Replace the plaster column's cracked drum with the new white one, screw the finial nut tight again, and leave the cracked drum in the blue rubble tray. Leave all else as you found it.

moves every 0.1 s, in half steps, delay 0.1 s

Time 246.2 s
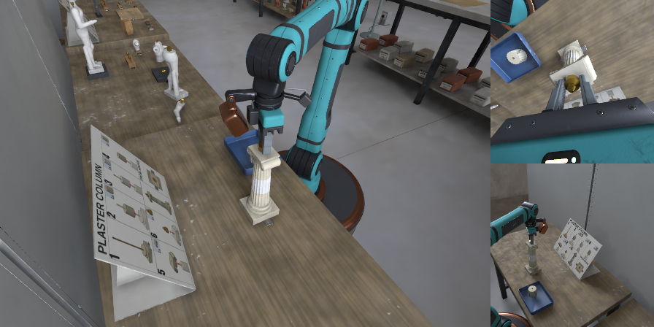C543 R518618389500600500507500400027

R502496500500600500500
R502496500500600500500
R500496500500600500500
R501496502500600500500
R501496502500600500500
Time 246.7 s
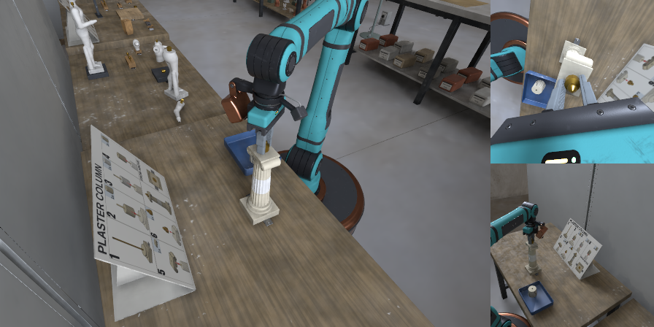C543 R518618389500600500439500421027

R500496500500600500500
R500496500500600500500
R499496502500600500500
R499496502500598500500
R499496502500574500500
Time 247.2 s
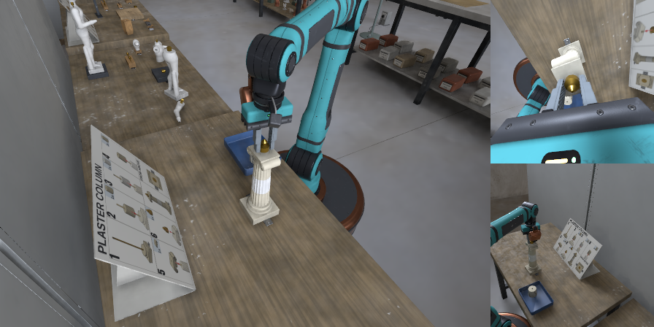C543 R518618389500600500402500481027

hold
hold
hold
hold
R500498502500500500515
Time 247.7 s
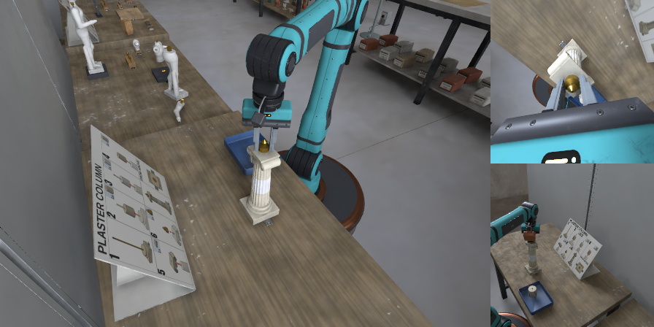C543 R518618389500600500400500507027

hold
hold
hold
hold
R502498502500486500500
R502498502500450500500
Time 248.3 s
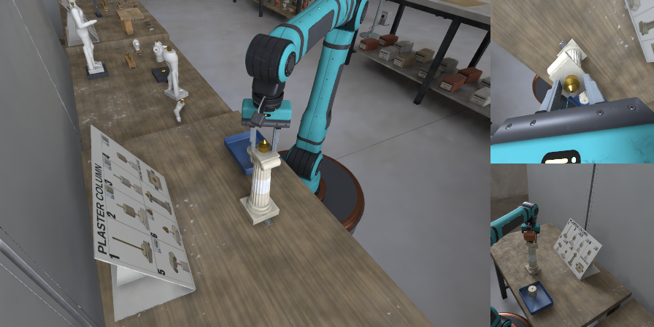C543 R517618389500600500400500505042

R502498502500414500500
R502498502500390500500
R502498502500382500500
R501498503500382500500
R501498503497382501500
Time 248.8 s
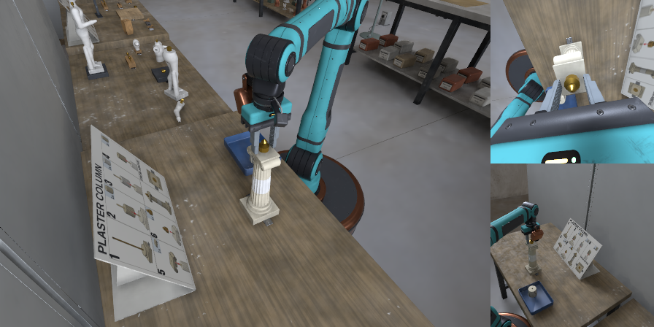C543 R517618389500600500422501438042

R502498501497382500500
R503498503499382501500
R503498501500382500500
R501498502500382500500
R500498502500380500500
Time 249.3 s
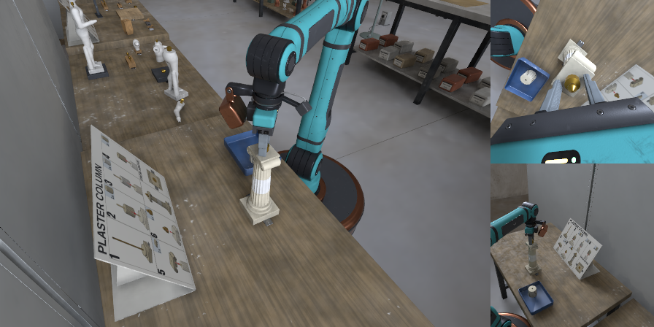C543 R518618389500600500495500400042

R500498502498380500500
R502498502498380500500
R502498501500382500500
R502498501499382502500
R502498501499382502500
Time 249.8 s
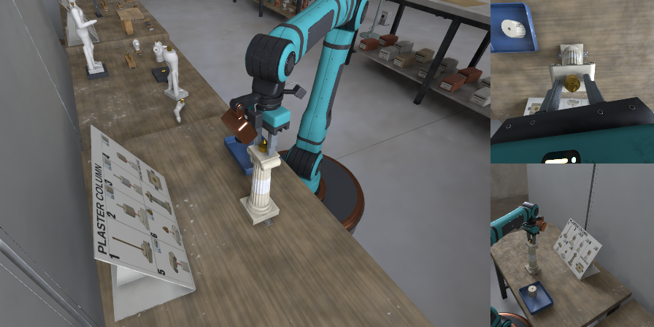C543 R518618389500600500573500432042

R503498503500382500500
R502498503500390500500
R501498502500424500500
R499498502500460500500
hold
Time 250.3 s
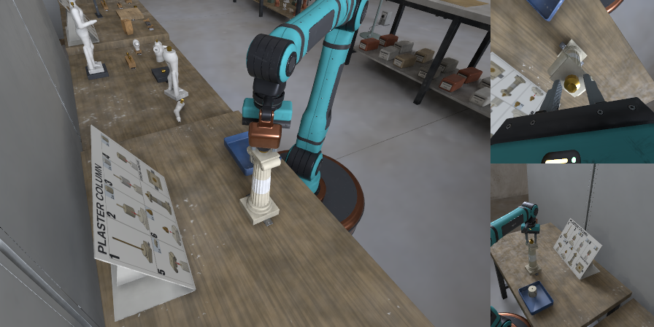C543 R518618389500600500600500492042

R500498500
hold
hold
hold
R500498502498500500496
hold
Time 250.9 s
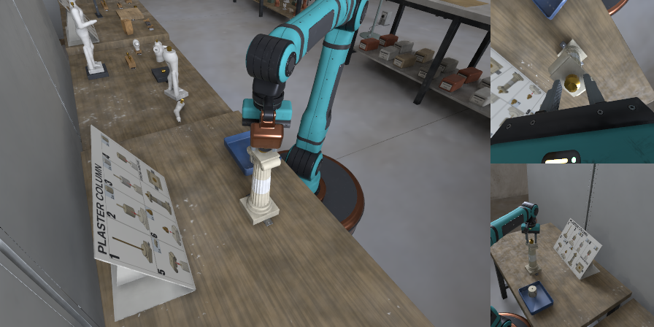C543 R518618389500600500600500494042

R500498502500500500496
R502498502
R502498502500500500496
hold
R502498502500500500496
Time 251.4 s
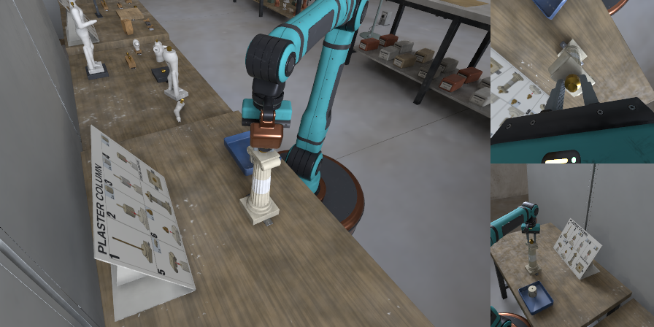C543 R517618389500600500600500494030

hold
R500498502500500500496
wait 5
R502498502
hold
hold
R502498502500508500500
R502498502500536500500
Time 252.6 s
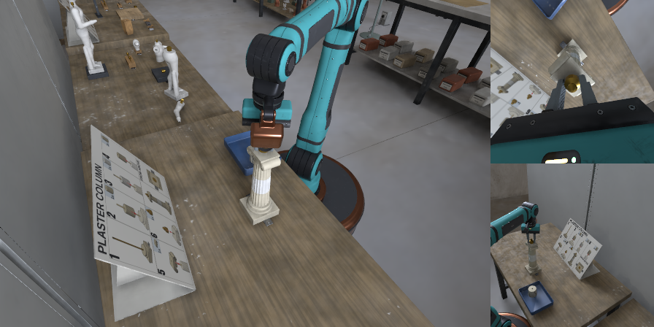C543 R518618389500600500600500494027

R502498502500568500500
R502498502500592500500
R500498502500602500500
R501498502500602500500
R501498502500602500500
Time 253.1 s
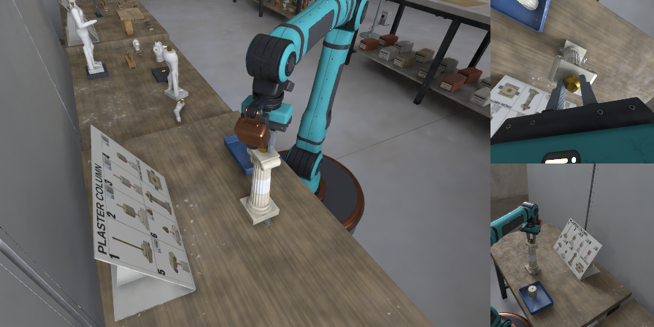C543 R518618389500600500583500444027

R501498502500602500500
R501498501500604500500
R502498501500604500500
R502498501500604500500
R502498501500602500500
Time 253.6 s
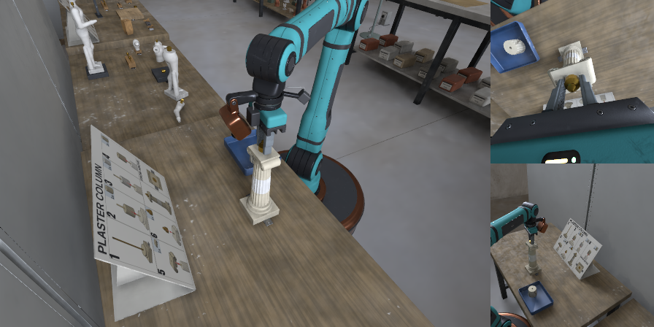C543 R518618389500600500522500403027

R502498500500602500500
R500498502500602500500
R500498502500602500500
R501498502500602500500
R501498502500604500500
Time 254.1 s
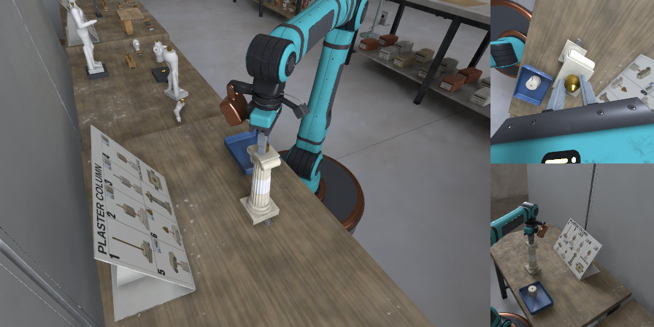C543 R518618389500600500451500413027

R501498502500604500500
R501498501500604500500
R502498501500602500500
R502498501500602500500
R502498501500594500500
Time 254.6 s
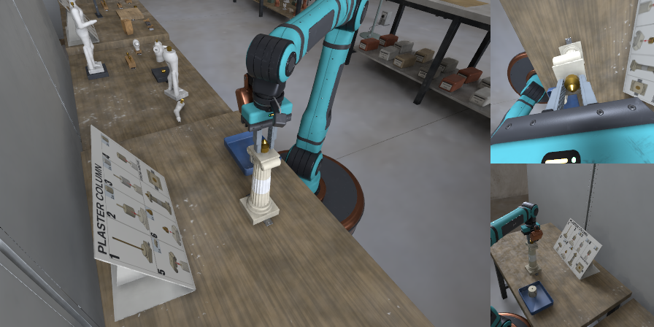C543 R518618389500600500405500470027

R502498500500566500500
R502498502500534500500
hold
hold
hold
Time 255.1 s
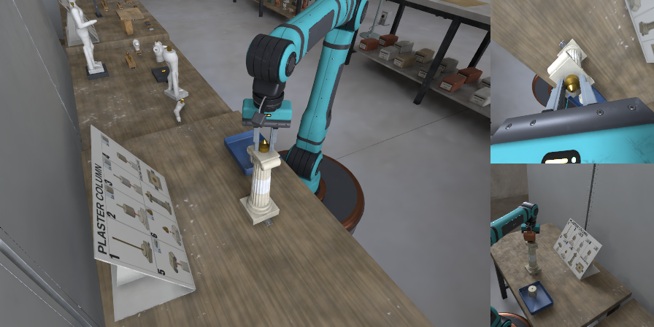C543 R518618389500600500400500506027

R502498502500500500515
hold
hold
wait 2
R500498502500492500500
R500498502500458500500
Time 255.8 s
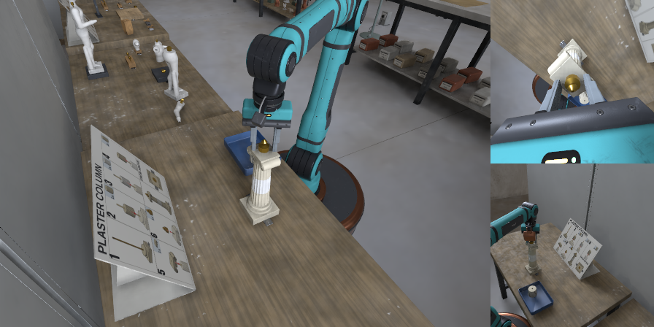C543 R518618389500600500400500506042

R500498502500420500500
R500498500500394500500
R502498500500384500500
R502498501500382500500
R503498504497380501500
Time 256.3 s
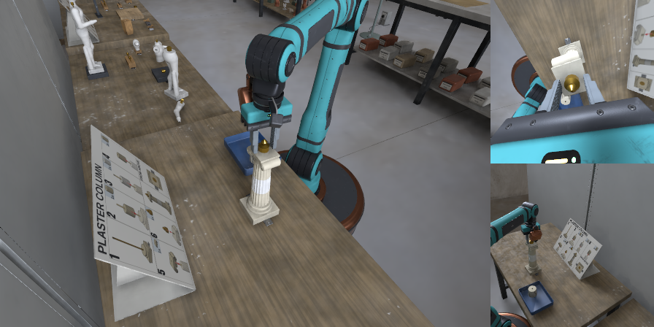C543 R517619389500600500415500448042

R502498504497382500500
R501498504499382501500
R501498502500382500500
R500498500500380500500
R500498500500380500500
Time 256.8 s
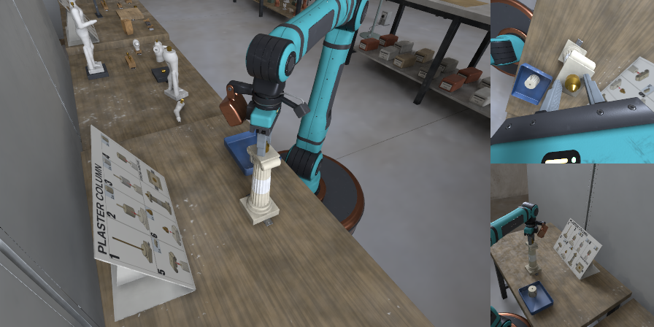C543 R518619389500600500484500401042

R502498500498382500500
R502498502498382500500
R501498502500382500500
R501498503499382502500
R502498501499382502500
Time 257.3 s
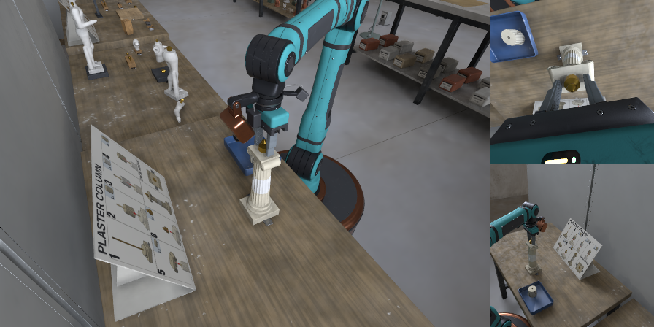C543 R518619389500600500565500424042

R501498501500382500500
R501498502500386500500
R501498502500416500500
R501498504499452498500
hold
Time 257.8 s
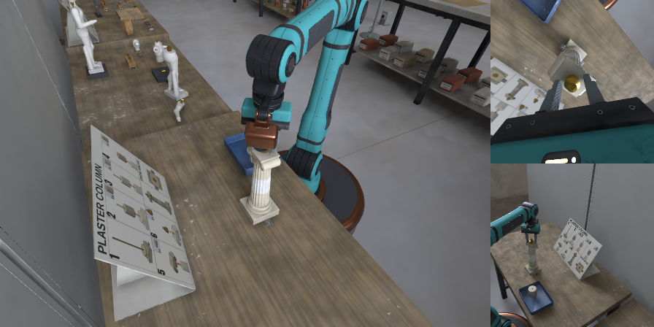C543 R518619389500600500600500490042

R500498502
hold
hold
R502498502500500502496
hold
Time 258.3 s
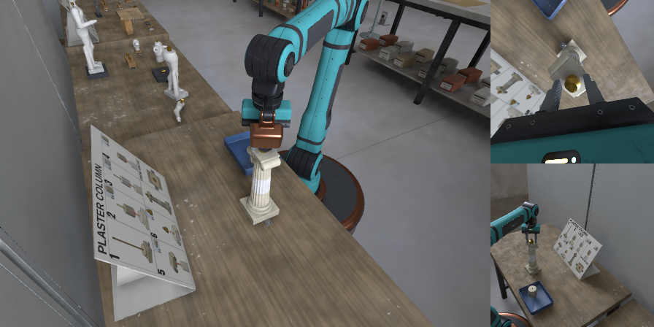C543 R518619389501600500600499494042

R502498502500500500496
hold
R500498500500502500496
hold
R500498502498500500496
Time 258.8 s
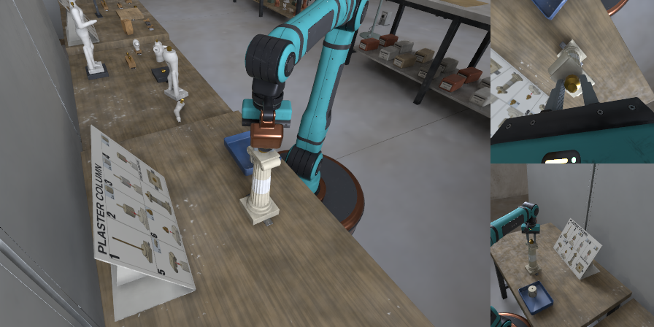C543 R518619389500600500600500494030

hold
R500498502500500500496
hold
hold
hold
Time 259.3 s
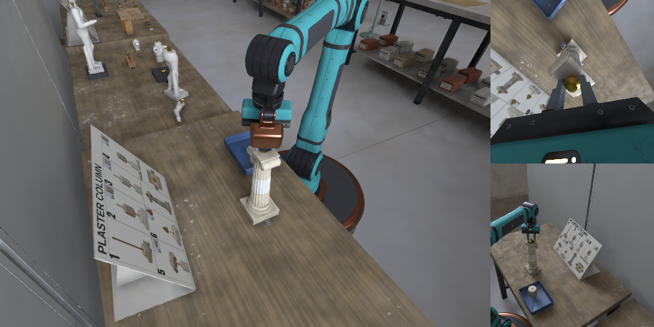C543 R518619389500600500600500494027

hold
R502498502
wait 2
R502498502500514500500
R500498502500546500500
R500498502500576500500
R500498502500596500500
R501498502500602500500
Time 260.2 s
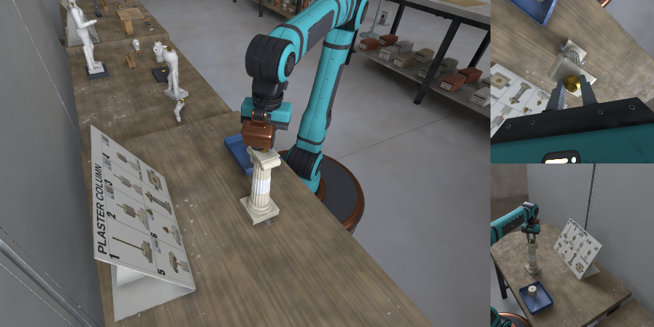C543 R518619389501600500592499460027

R501498502500604500500
R501498502500602500500
R503498503500602500500
R503498503500602500500
R503498502500604500500
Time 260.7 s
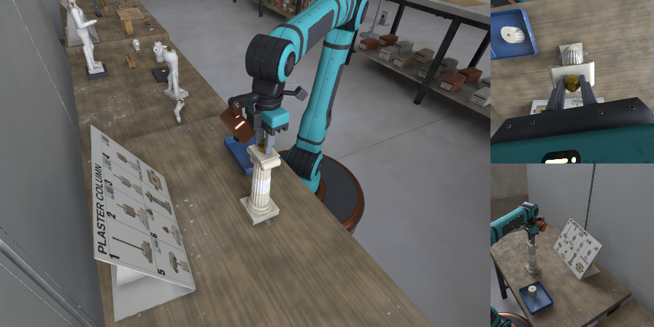C543 R518619389500600500540499408027

R502498501500604500500
R502498501500602500500
R502498500500602500500
R502498500500602500500
R500498500500604500500
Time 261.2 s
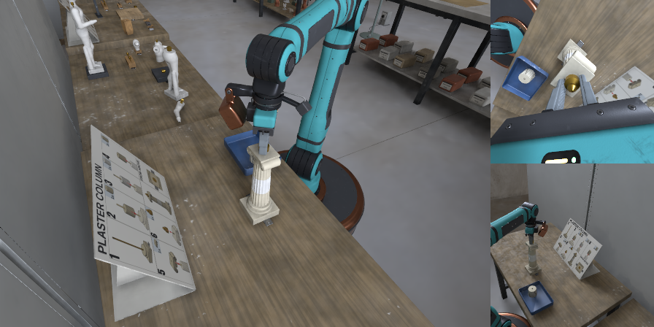C543 R517619389500600500467500406027

R500498500500604500500
R500498500500602500500
R501498502500602500500
R501498501500602500500
R502498501500604500500
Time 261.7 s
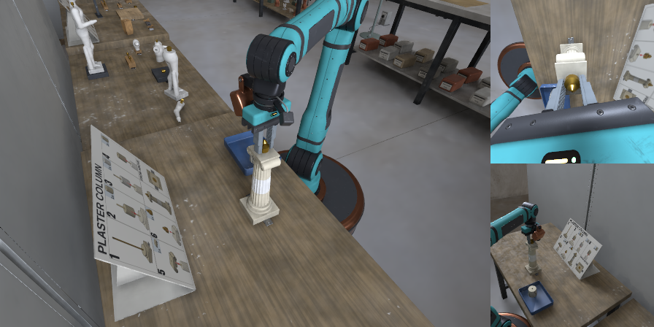C543 R518619389500600500412500453027

R502498501500604500500
R502498501500588500500
R502498500500556498500
hold
hold
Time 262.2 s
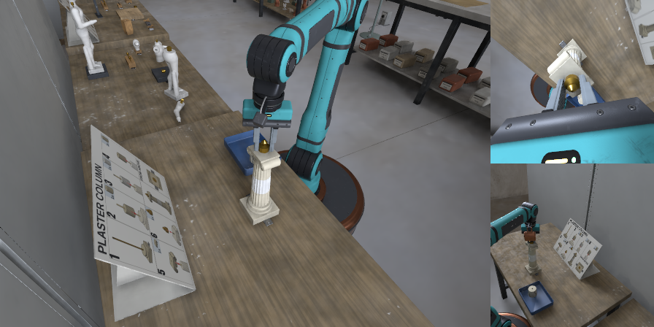C543 R518619389500600500400500506027

hold
hold
R502498502500500500515
hold
hold
hold
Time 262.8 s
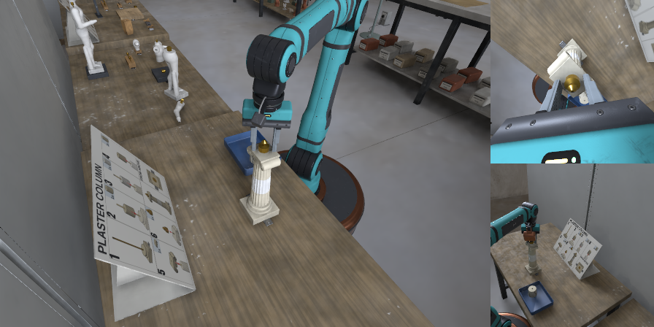C543 R518619389500600500400500507042

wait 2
R500498502500482500500
R500498502500446500500
R500498500500410500500
R502498500500390500500
R502498500500384500500
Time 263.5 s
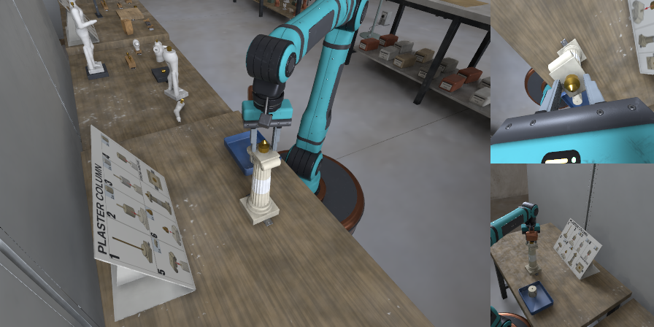C543 R517619389500600500403500475042

R501498503500382500500
R501498503497382501500
R500498503497380500500
R501498502498380501500
R501498502500380500500
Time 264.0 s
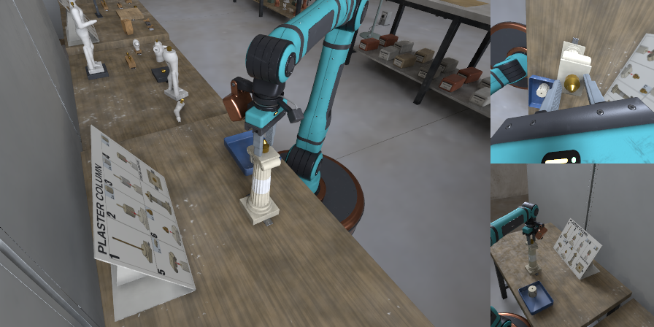C543 R517619389500600500456500410042

R503498501500382500500
R502498502500382500500
R502498502498382500500
R502498502498382500500
R501498503498382499500
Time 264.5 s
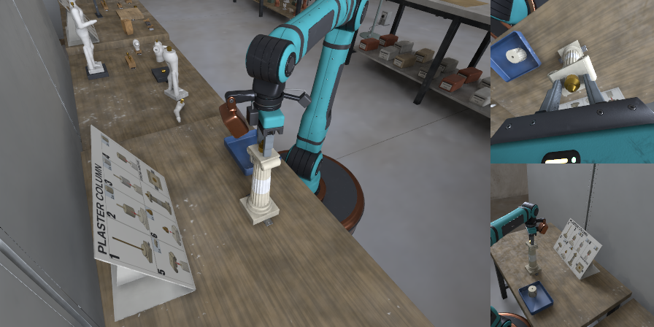C543 R518619389500600500540500408042

R502498501499382502500
R502498501499382502500
R501498501500380500500
R501498502500392500500
R500498500500426500500
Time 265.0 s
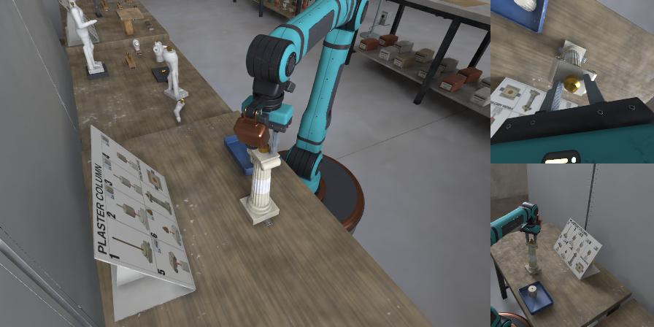C543 R518619389500600500596500471042

hold
R500498502
hold
hold
hold
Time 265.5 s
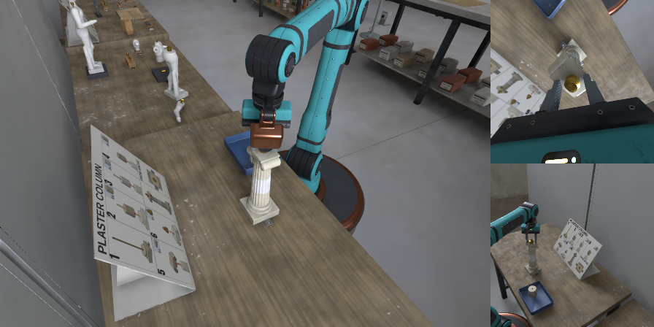C543 R518619389500600500600500494042

R500498502500500500496
hold
R500498502500500500496
hold
R502498502500500500496
hold
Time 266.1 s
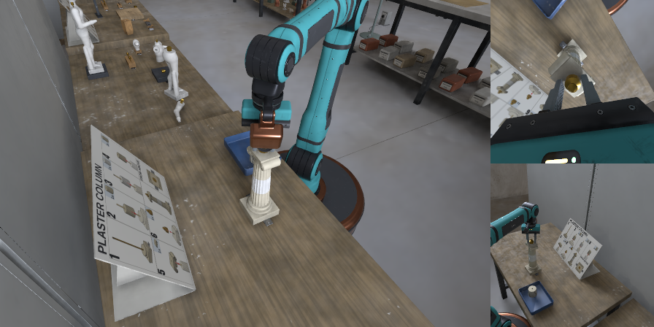C543 R517619389500600500600500494030

R502498502500500500496
hold
R500498502500500500496
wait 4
R502498502
hold
hold
R502498502500510500500
R502498502500540500500
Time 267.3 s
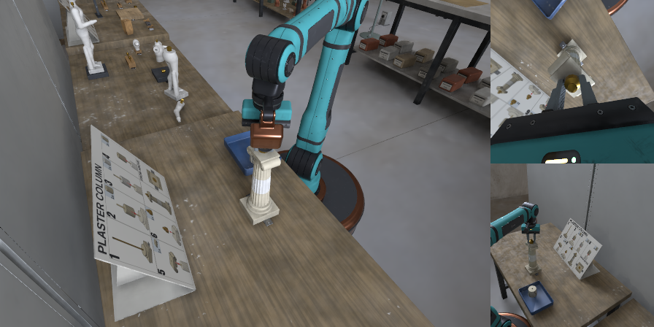C543 R518619389500600500600500494027

R502498502500572500500
R500498502500594500500
R500498502500600500500
R501498502500602500500
R501498502500602500500
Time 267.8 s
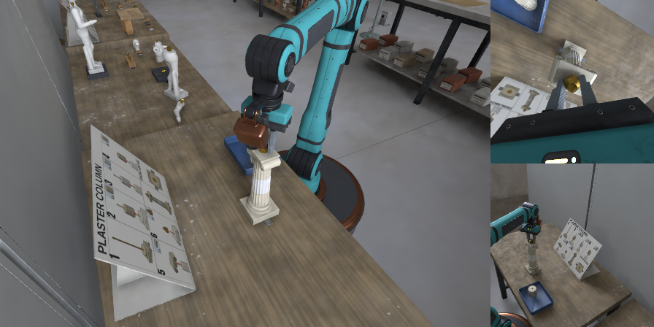C543 R518619389500600500582499443027

R501498502500604500500
R501498501500604500500
R502498501500604500500
R502498501500602500500
R502498501500602500500
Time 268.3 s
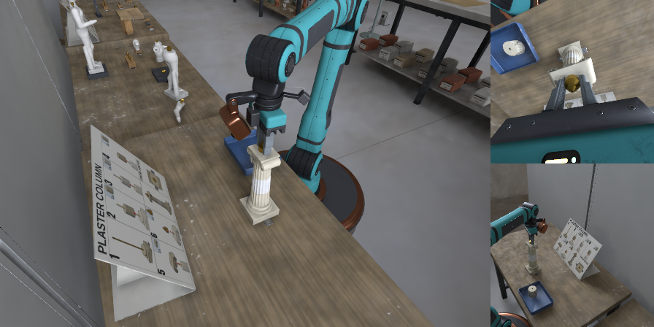C543 R518619389500600500521500402027

R502498502500602500500
R502498502500602500500
R500498502500602500500
R501498502500602500500
R501498502500604500500
